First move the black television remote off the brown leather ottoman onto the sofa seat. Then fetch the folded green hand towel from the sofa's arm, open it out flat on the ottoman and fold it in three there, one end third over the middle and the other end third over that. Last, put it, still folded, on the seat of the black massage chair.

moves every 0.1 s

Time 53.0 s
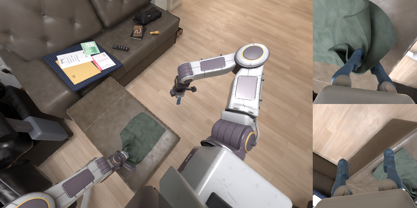C569 R531655319500600500529500404072e579570315 L454678232512598513434518427006e436565212

L480533476507499494500
L482533479505500496500
L484531481504500497505
L488524485
L492516490501500499514
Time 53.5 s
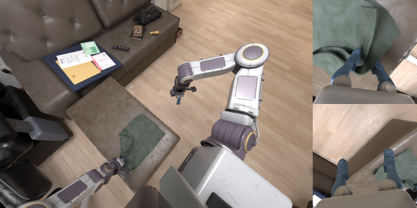C569 R531655319500600500529500404072e578570315 L447690224518597519435526429013e426577204

L495508495
hold
hold
L499500499
L496500495
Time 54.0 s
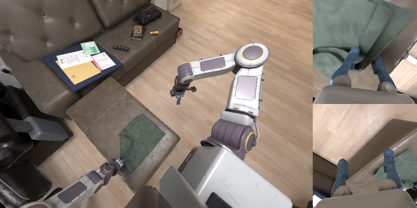C569 R531655319501600500529500404072e578570315 L446691223518597519435526429022e426579203

L491499490500500500506
L485497484
L481494479500499500508
L481486478498500502500
R499500499 L483476480496501504500
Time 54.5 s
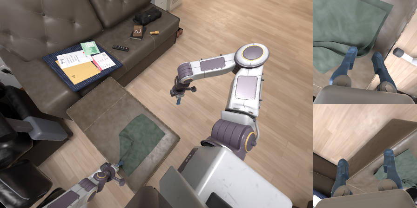C569 R531655319500600500529500404072e578570315 L440689216517597518435525428030e424576198

R495502495500497500500 L492468484494506506500
R489505489500494500497 L501466489494513508507
R479509480500489500500 L509472492495524508500
R470512471500485500495 L514481495497534507508
R462515462500480500500 L517490496498541506500
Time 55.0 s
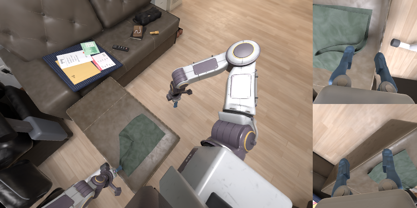C569 R525658313501600500541500409067e571568317 L441678212510599509416514447042e428563200

R457518456500477501497 L519494497499544505505
R456520450499475501500e433504500 L521497497500544505500
R458521447499474501500e432509495 L522497498500544505506
R463521443499476501500e433513490 L523497498500544505500
R470521440499480501500e437516486 L523497498499544505506
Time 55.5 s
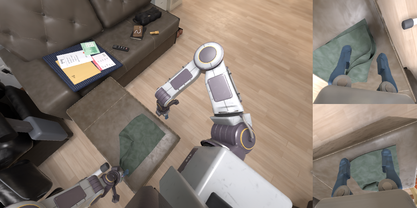C569 R508666293501600501568500427064e545569316 L450676211507600503400507505054e435561210

R482521437499487501500 L523497497499544505500
R493520435499493501497 L522498497499543504504
R503518438 L520498498500540504500
R508516443 L518498499500535503500
R509512455 L514498499500527503500
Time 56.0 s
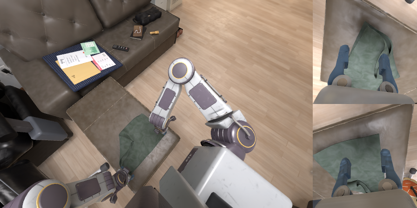C569 R506673270500600500574500433061e523577309 L458675211502600500417501556060e444561219

R507509467 L510499499500520502500
R505505481 L506500499
hold
L501500500500502500500
hold
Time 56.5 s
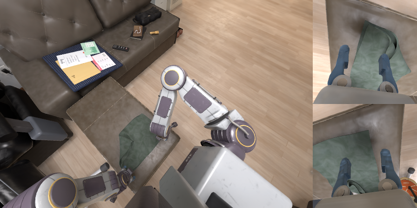C569 R508675263500600500574500433061e517580304 L460675210500600500426500567060e447561222

hold
hold
R497505496 L501505504
R494511493 L503512507
R489521486 L505522513e498523509
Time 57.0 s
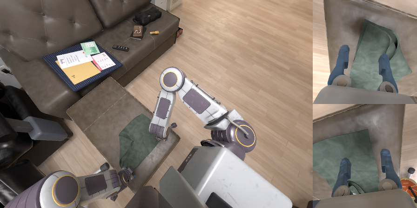C569 R507677262500600500574500433061e516581303 L460677212500600500426500567060e448562222

R486529482 L507530516e492533507
R486534482 L506535516e491538506
R488536484500500500500 L505537513
R493534490e493531487 L503534508
R497530495e498527492 L503529504
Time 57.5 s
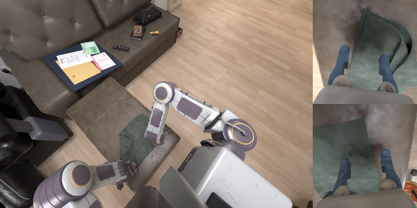C569 R502690256501600500574500433061e509593297 L462691217501600500426501567060e445576225

R499524498 L501523501
R500518500500500501491 L500517500500500500491
R498511502 L498510502
R496505503500500500481 L496504504500500500481
R494501505 L494501505
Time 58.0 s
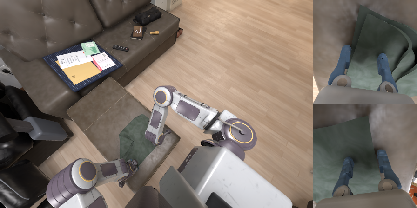C568 R501698260500600500574500433044e510600299 L461698221500600500426500568049e445584229

R495500505500500500483 L494500505500500500478
R495500505 L495501504
R495500505500500500490 L495501505500500500490
R494501505500500499490 L494501505500500500490
R494501506500500499490 L494501506500500500490
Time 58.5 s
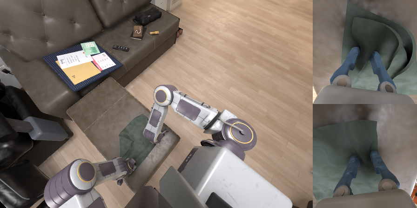C568 R499697262500600500574500433019e510599299 L459698223500600500426500568019e445583229

R494501506500500500490 L494501505500500500490
R494501505499500500491 L494501505500500500491
R494502505500500500493 L494502505500500500494
R495502504 L496502504
R497502503500500500500 L497502503
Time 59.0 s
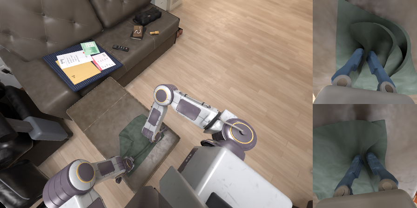C568 R496698264500600500574500433005e510598300 L457698225500600500426500568005e444583229

R498501502
hold
R499500501 L499500501
R498496502 L498496502
R497490504 L496490503
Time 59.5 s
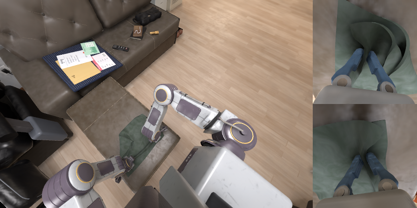C568 R496697264500600500574500433005e510598300 L456698226500600500426500568005e444583229

R494482506 L493481506
R492475508 L491474507
R490470508e504477508 L491470508
R491470509 L491470508
R492474507 L492474508
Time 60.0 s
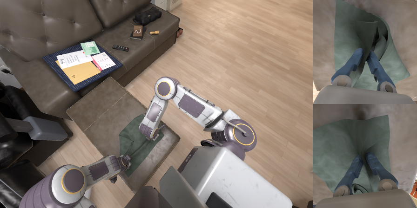C569 R493685264500600500574500433005e511589299 L453685225500600500426499567005e445571224

R494480506 L494480506
R496487503 L496488504
hold
hold
hold
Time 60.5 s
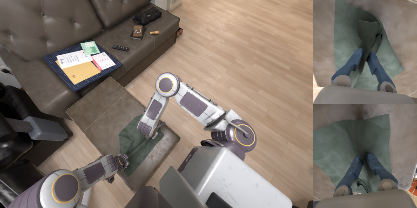C569 R492681265500600500574500433005e512584300 L452681226500600500426500567005e445566222

hold
R499494504 L500494503
R497487507 L500487507
R495476514 L500475514
R494467518 L499467520
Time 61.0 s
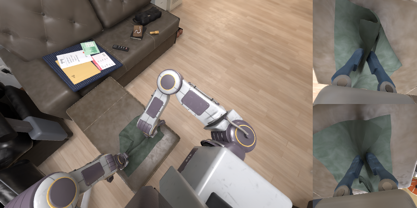C569 R491676268500600500574500433005e513581301 L452676229500600500426500567005e447562222

R493460522 L499460524
R492457524 L500457526
R492457524e522468510 L500457526
R493459523e521472508 L500459524
R494466519e517477505 L500466520
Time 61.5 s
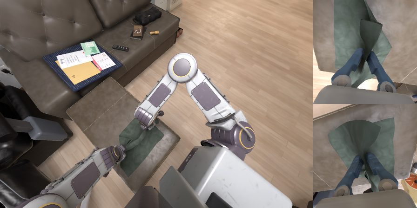C569 R488660277500600500574500433005e521568305 L452660239500600500426499567005e453549217

R496474514e513485504 L500474516
R497485508e507490501 L500484509
Re503495500
hold
hold
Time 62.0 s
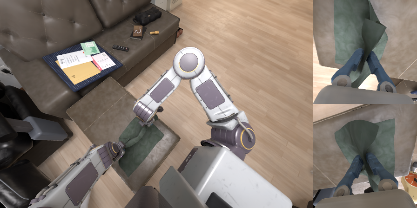C569 R487655279500600500574500433005e524564306 L452655242500600500426500567005e456544215

hold
hold
B504500500
B513501500
R499499501 B525502500
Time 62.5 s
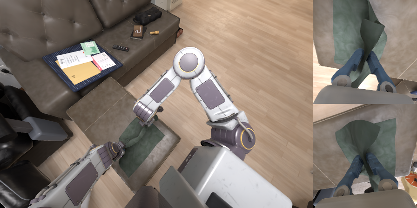C569 R487655280500600500574500433005e524564306 L451655242500600500426500567005e455544215

B537504501
B547505501
B556505501
B562506501
B567506501
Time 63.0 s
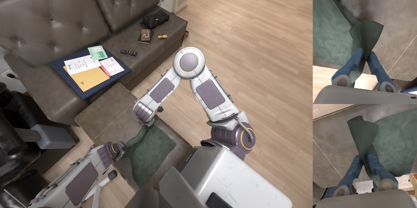C569 R485656283500600500574500433005e525565307 L450656245500600500426500568005e456545217

B569507501
B569507501
B566506500
B562506500
B555505501
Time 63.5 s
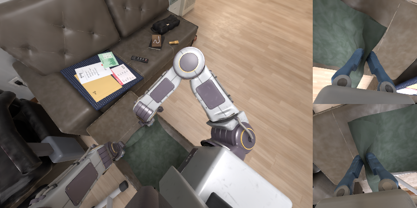C569 R487655282500600500575500434005e526564306 L453655243500600500425500566005e459545215

L501500500 B546505501
B536503501
B524502500
B512501500
hold
